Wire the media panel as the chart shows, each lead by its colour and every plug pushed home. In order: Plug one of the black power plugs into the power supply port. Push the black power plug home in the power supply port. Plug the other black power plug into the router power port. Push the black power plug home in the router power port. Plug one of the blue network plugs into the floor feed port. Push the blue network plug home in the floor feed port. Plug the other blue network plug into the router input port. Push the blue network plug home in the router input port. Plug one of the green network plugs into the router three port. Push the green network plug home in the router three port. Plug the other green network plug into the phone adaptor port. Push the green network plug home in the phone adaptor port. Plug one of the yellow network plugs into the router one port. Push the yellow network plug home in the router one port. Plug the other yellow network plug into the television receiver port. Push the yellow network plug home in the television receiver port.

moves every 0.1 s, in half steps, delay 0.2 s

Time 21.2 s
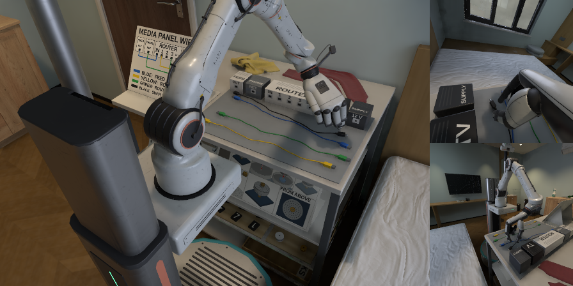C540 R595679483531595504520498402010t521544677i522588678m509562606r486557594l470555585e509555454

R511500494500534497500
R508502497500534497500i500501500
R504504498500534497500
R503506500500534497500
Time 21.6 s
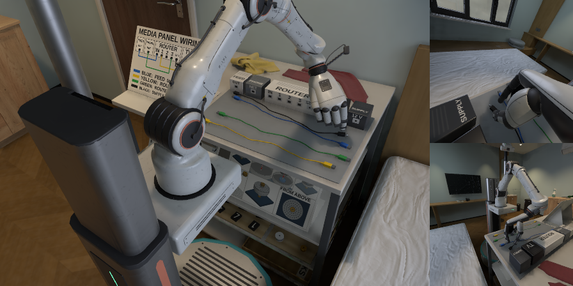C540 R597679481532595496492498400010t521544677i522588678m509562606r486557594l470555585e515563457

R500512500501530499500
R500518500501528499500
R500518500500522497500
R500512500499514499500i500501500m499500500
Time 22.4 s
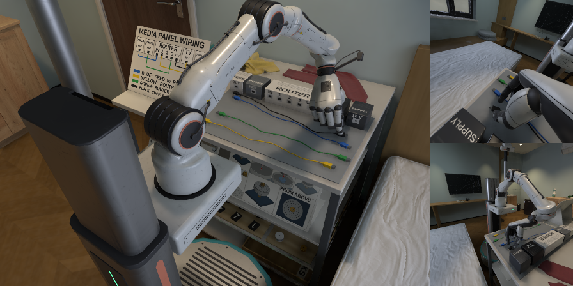C540 R598684481531594485462498408010t521544677i523588678m508562606r486557594l470555585e521575461

R500504500501500499500i500501501m499500499
R501510501
R500514500i501501500
R500512500m499500500
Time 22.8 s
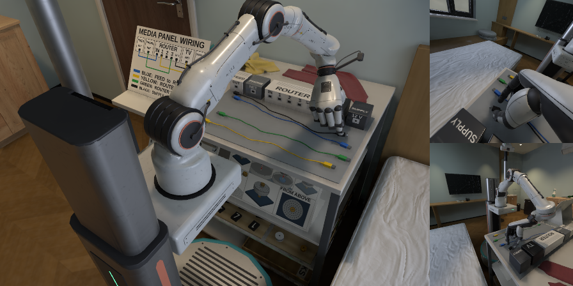C540 R598685481532594485462499408011t521544677i523589678m507562606r486557594l470555585e522576461

R499512499501500499500
R500510497i501501500m499500500
R500506497m499499500
Rm499499500
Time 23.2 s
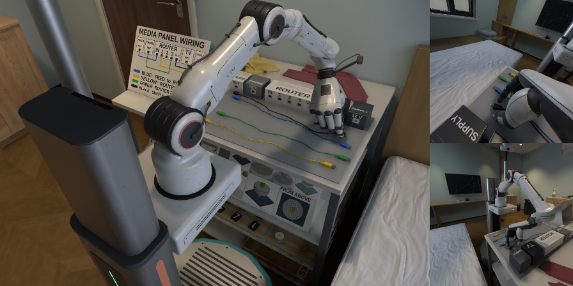C540 R598688481532594486462499408010t521544677i524588678m507562606r486557594l470555585e522577461

Ri501501500
Rm499500499
Rt501503500i500499500
R499506499t500505500
Rt500505500
Rt500505500i500497500
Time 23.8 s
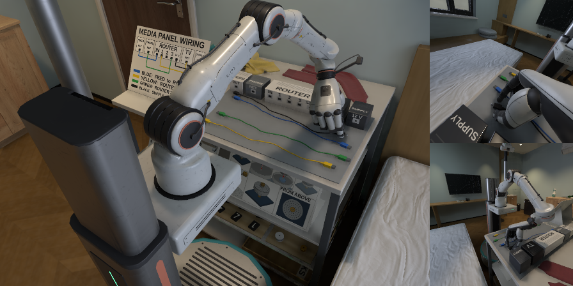C540 R598688482533594486462500407008t521545677i526588678m505562606r486557594l470555585e522577461

Rt499506499m499500500
Rt500506499i501497500
Rt499506499i501497500
Rt499505500i501497500m499500500
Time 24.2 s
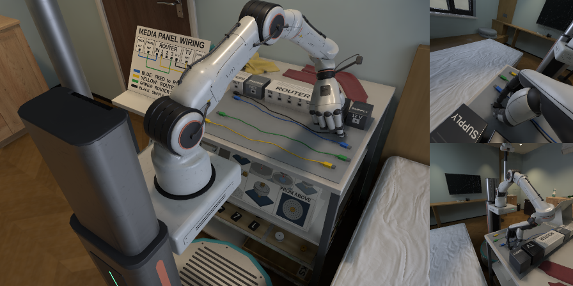C540 R598688482533594487462500407003t522549677i527585678m505562605r486557594l470555585e522577461

Ri499500500m500500501
Rt500511496i500490496m501500498r500500498l500501499
Rt501524490i501478491m502499495r500500496l500501497
R498504493t502533485i502468485m502499495r500500496l501501496
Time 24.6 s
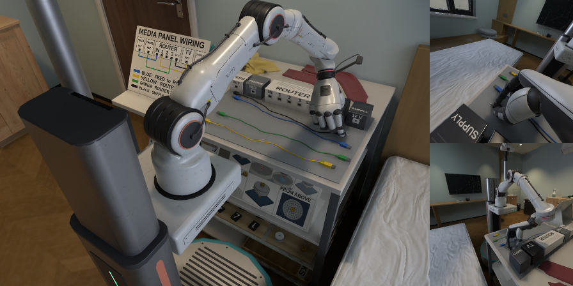C540 R598688482533594487462500407000t523553677i527583678m505562605r486557593l470555584e522577461

R498502496i501470486m502500495r500500496l501501496
Rt505530487m502500495r500500496l501501496
Rt507531487m501500496r500500496l501501497
Ri506470487m500500496r499501496l500501497
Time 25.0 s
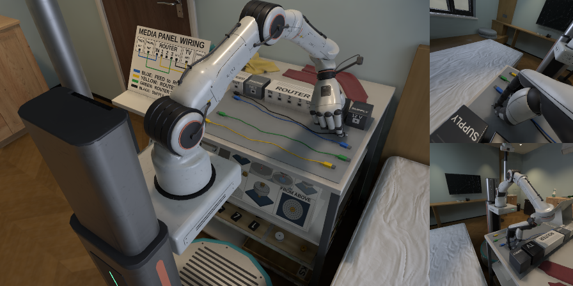C540 R598688481533593486462500408000t519555676i523582677m508561599r486557588l470557580e522577461

R497504497m500500496r499501496l500501497
Rm500500496r500501496l500501497
Rm501500496r500501497l500501497
hold
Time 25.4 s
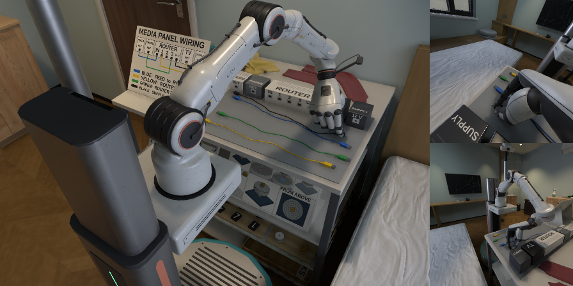C540 R598688481533593486462499407000t519554676i523582677m508562594r486558583l470558575e522577461

Rm500502498r499502498l500501498
R497500500
R497496500
R499488499t506531487m500501499r500502499
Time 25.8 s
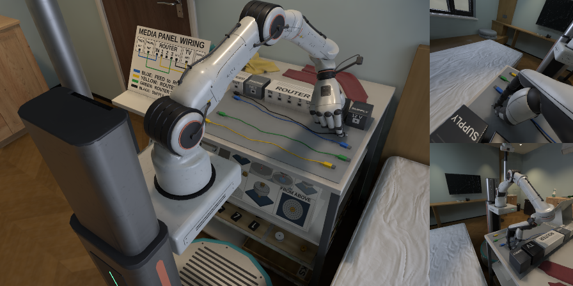C540 R598688482533593486462499407000t519555676i523582677m509564590r486560580l469560572e522577461

R500482497t506528489i505473489
R500482497500496500500t505521492i504480492m500501498r500502498l500500499
R500488497500488500500t503509497i501493498
R500492497500480500500t503513495i501489496m500500499
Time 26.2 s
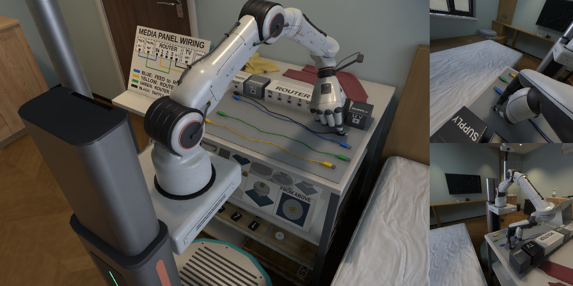C540 R598685481533594487464499407000t520560674i524575675m509565588r486562579l469560572e521575461

R498492496500476500500t501497503i498505503m500497518r500495516l502496513
R498492496500474500500i499504503r500495516
R498494496500474500500t501499502i499502502
R498494496500478500500t500502500i500496500
